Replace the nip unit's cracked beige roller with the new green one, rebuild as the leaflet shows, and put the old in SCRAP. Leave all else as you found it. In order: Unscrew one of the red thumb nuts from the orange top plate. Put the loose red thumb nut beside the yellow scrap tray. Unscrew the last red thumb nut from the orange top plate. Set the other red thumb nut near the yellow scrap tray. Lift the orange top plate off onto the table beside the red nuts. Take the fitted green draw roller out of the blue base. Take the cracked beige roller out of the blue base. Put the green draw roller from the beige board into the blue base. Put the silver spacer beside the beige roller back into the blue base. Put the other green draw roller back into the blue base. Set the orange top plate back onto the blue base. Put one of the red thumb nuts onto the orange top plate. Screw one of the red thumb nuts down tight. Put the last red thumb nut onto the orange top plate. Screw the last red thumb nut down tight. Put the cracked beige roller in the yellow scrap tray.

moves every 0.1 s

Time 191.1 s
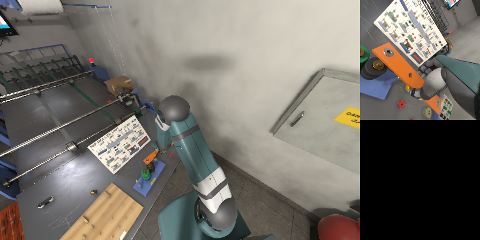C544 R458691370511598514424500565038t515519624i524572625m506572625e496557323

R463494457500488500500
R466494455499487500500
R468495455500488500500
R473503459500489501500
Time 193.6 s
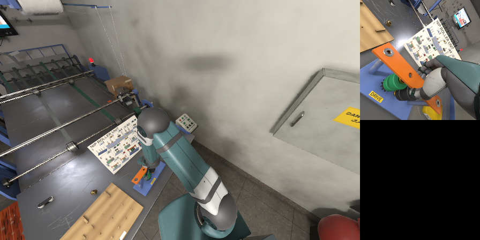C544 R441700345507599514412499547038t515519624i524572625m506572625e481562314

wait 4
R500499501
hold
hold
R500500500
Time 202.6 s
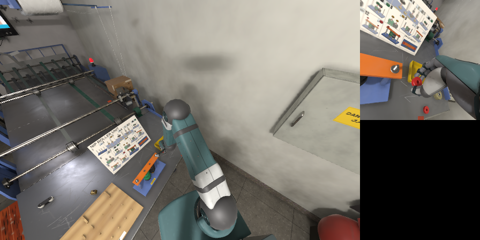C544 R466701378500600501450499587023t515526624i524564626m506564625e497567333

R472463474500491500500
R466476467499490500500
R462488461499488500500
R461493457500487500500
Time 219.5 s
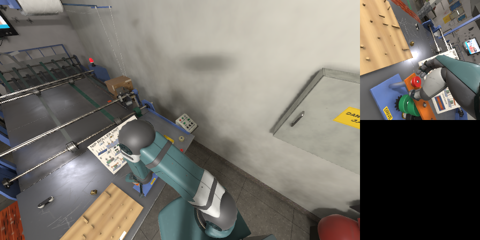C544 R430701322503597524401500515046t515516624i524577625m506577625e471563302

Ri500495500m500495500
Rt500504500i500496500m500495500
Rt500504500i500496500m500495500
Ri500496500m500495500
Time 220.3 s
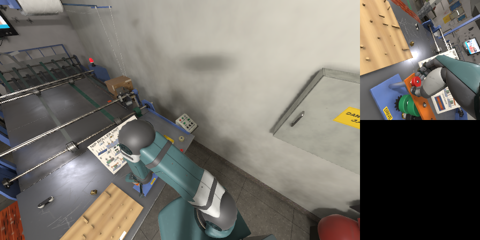C544 R430701322503597524401500515027t515525624i524567625m506566626e471563302

Rt500504500i500501500m500501500
Rt500504500
Rt500503499i499497499m500496499
Rt501510497i499492498m500492497
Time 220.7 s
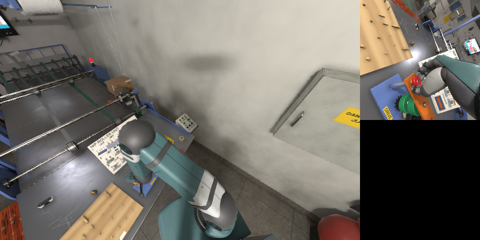C544 R430701322503597524401500515024t515527624i524567625m506566625e471563302

Rt501514495i498489497m500489496
R500500500499501500500t501512497i499492498m500492497
R500499501496506501500
R501499502491512502500m499494498
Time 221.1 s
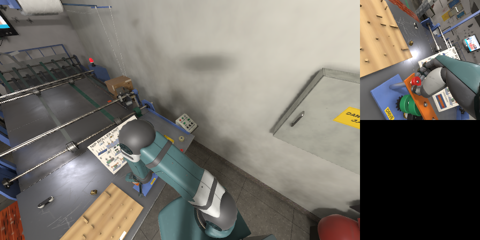C544 R429701322504598520402500520022t515528624i524565625m507564625e471563302

R501499502489515503500
R501499502489516504500
R501499502490516504500t503513497m500494498
R501499502490516505500t504515496i498493498m500493497
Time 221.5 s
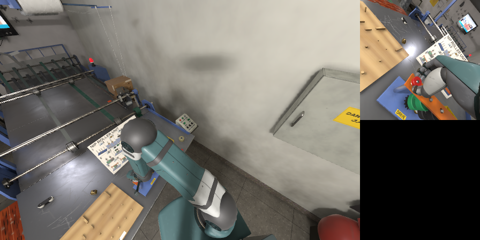C544 R430701322501600504409500542021t513528624i524565625m506564625e472562303

R501499502490516505500t505517495i498492498m500492497
R502500502490516506500t506518495i498491498
R502500502491516507500m500491497
R502500502492515507500
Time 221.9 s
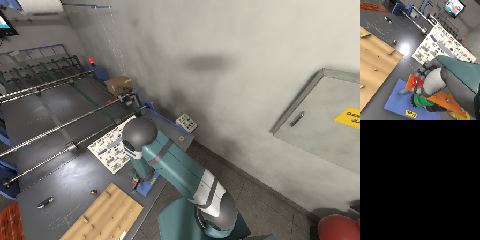C544 R430701322492599491421499561021t512529624i524564625m506564624e473563304

R501500502494510504500
hold
Rt507518494i499491497
hold
Rt506514496i499493498m499493498
Rt502505499i499498499m500498499
Rt500499500i499501500m500501500
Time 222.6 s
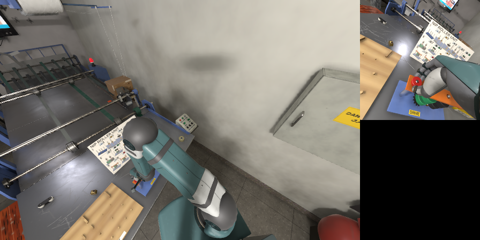C544 R430701323489599488425500566021t513528624i524564625m506563625e473563305

Rt500497500i499503500m500504500
Rt500495500i500505500m500505500
Rt502487500i500515500m500515500
Rt502489500i500512500m500512500
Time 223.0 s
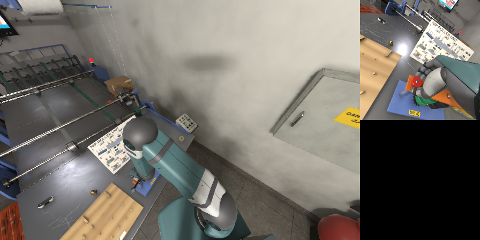C544 R430701323489599488425500566033t513522624i524571625m506570625e473563305

Rt502493501i500508500m500508501
hold
hold
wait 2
R501488499
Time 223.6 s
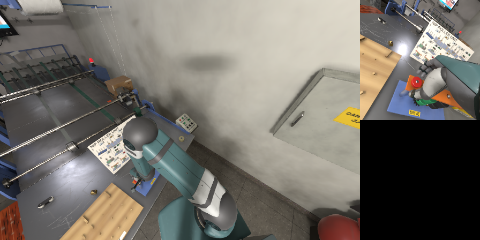C544 R430701323489599488425500566048t514515625i524578625m506578626e473563305

R502477502t501500500
R506474516501503500500
R512480532501506499500
R517490545501509498500
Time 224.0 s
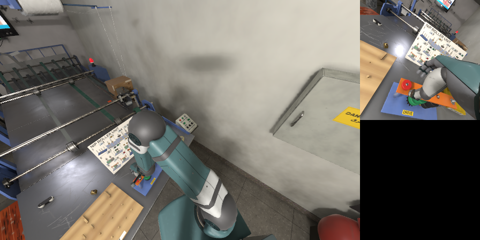C544 R432692329489599490428499569048t515515625i524578625m506578626e480556305

R521498551502510498500
R525503552502510498500
R528504551502510498500
R531504550502510498500
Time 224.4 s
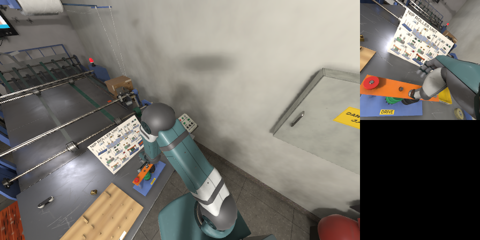C544 R441693349491599493438500578048t515515625i524578625m506578626e486557314

R534503550502510498500
R537502548502510498500
R539503545502510498500
R540507542502509498500
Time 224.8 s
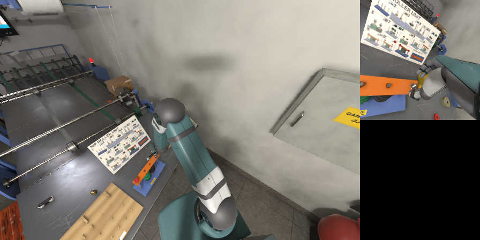C544 R454694368492600496450499586048t515515625i524578625m506578626e493559324

R540513541501509498500
R540521537501509498500
R539527534501508498500
R540530531501508498500
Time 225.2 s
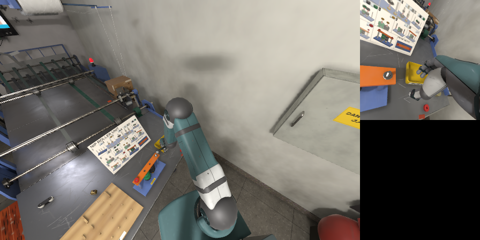C544 R469702383495600498461500592048t515515625i524578625m506578626e500566334

R542529530501508498500
R543529528501508498500
R544529526501508498500
R545529524501508498500
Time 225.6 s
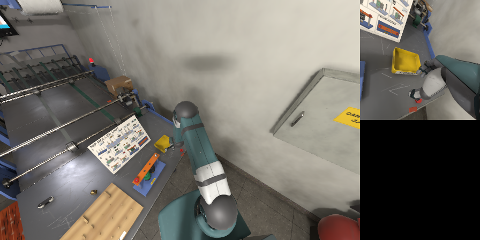C544 R486714395497600499472500596048t515515625i524578625m506578626e507577344

R545529522501507498500
R538531518501506498500
R529533513501505499500
R517526507
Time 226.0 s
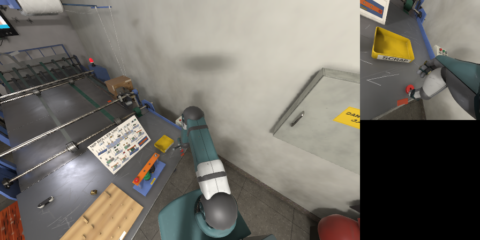C544 R501727403499600500480500598048t515515625i524578625m506578626e515589351

R507516502
R502509500
R501506500
R501504500
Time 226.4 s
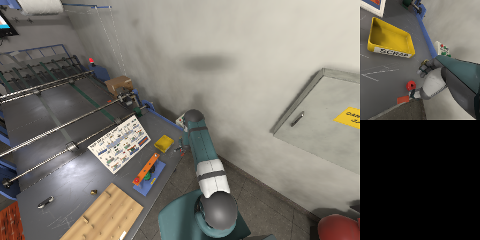C544 R503732403500600501481499598048t515515625i524578625m506578626e516594353

R500502500
R500501500
hold
hold
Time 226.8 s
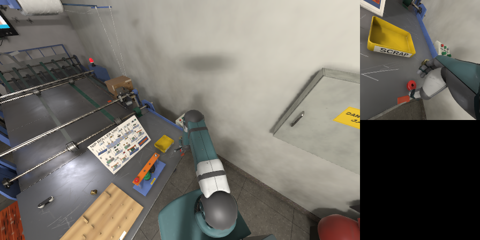C544 R503733403500600501481499598048t515515625i524578625m506578626e516595353

R501507500499500500500
R501513499
R501518499
R500517500
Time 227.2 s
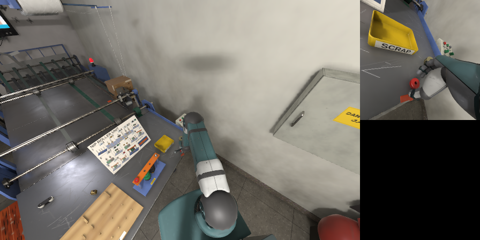C544 R503738403500600500481500598048t515515625i524578625m506578626e516599354

R500512500
hold
hold
hold
Rt500506500i500495500m500495500
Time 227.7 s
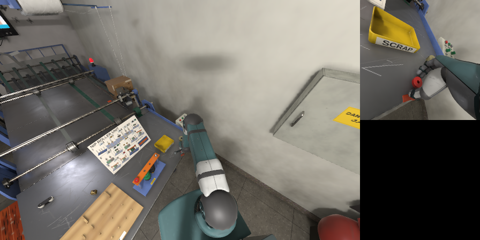C544 R503740403500600500481500598048t515515625i524578625m506578626e516602355

hold
Ri500495500m500495500
Rt500505500i500495500m500494500
Rt500505500i500495500m500495500
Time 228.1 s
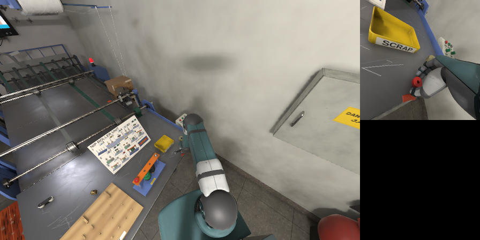C544 R503740403500600500481500598037t515521625i524573625m506572626e516602355

Rt500505500i500495500m500494500
Rt500505500i500495500m500494500
Rt500506500i500495500m500494500
Rt500506500i500495500m500494500
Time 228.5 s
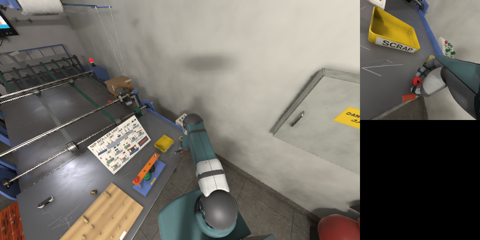C544 R503740403500600500481500598025t516526625i524566625m506565626e516602355

Rt500501499i500495500m500499499
Ri500495500m500500499
Rt500507498i500499499m500496498
Rt500511498i500499499m500495499
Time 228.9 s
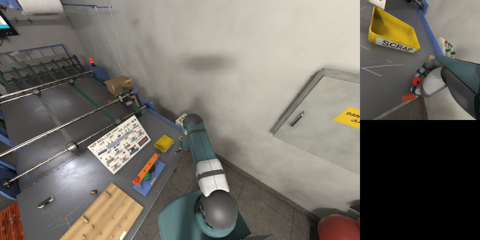C544 R503740403500600500481500598023t515526625i524563626m507565625e516602354

Rt500509499i500500499
R500498500
R500494500i499498500
R495484498500498500500
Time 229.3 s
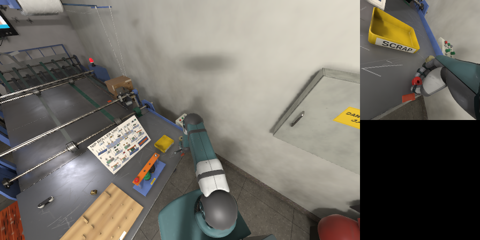C544 R503739403500600500481500598022t516528625i524564625m507565626e516601354

R486471493500496500500
R474462488500494500500
R464461483500492500500
R459463480500490500500t500508498i500497499
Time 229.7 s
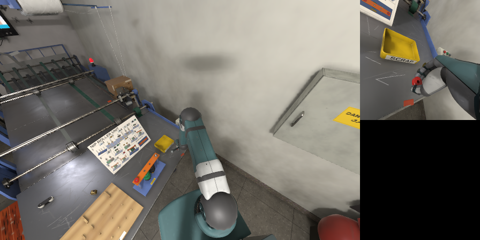C544 R494726399500600500474500596022t516527625i523564626m507565626e511588350

R457465478500490500500m499494498
R458465476499490500500
R459464475499490500500
R460463473500490500500
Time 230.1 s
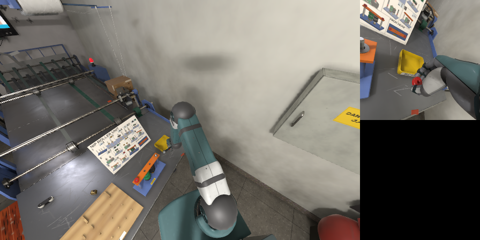C544 R480713390500600500462500592022t516528625i524564625m506565626e502574341

R461463472500490500500
R462463470499490500500
R463463469499490500500
R465470470500490500500
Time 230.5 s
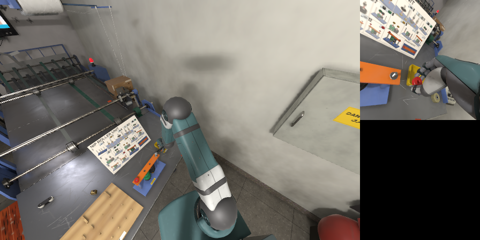C544 R463696377500600500447500585022t516527625i524564625m506565626e497561328

R468483471500491500500
R477497478499494500500
R487506489499497500500
R495509497
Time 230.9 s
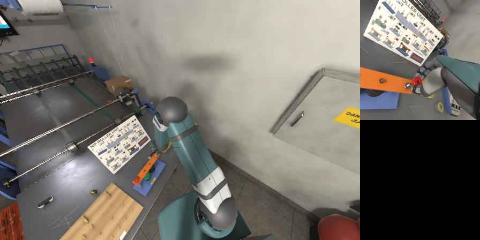C544 R454692369500600500439500579022t516528625i524564625m506565626e494558323

R499507499
R500505499
R500503499
R499502500
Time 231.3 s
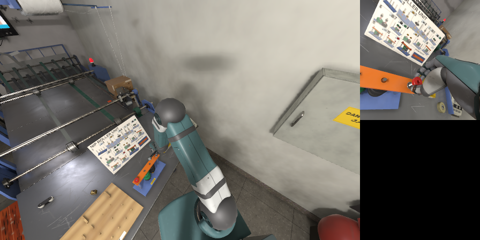C544 R454695369500600500439500579022t516528625i524564625m506565626e493559324

hold
hold
hold
R500502500
R500504500
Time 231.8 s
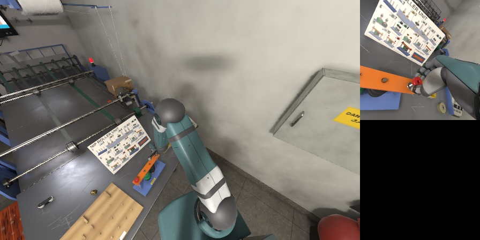C544 R453695369500600500439500579022t516528625i524564625m506565626e492560324

R500505500
R500505500
R500504500
R500503500
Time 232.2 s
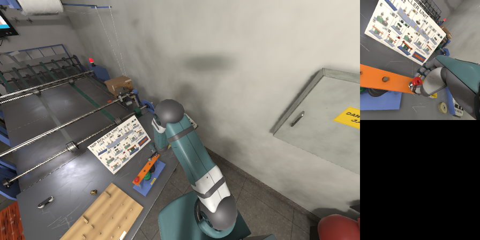C544 R453697369500600500439500579022t516527625i524564625m506565626e492561325

R500503500
hold
hold
hold
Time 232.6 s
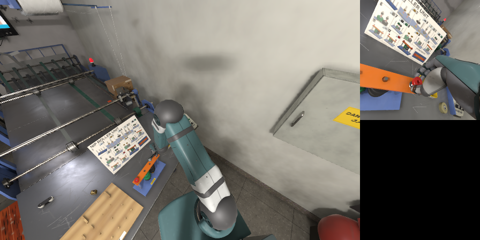C544 R453698369500600500439500579022t516527625i524564625m506565626e491562325

R500502500
R500504500
R500505500
R500504500
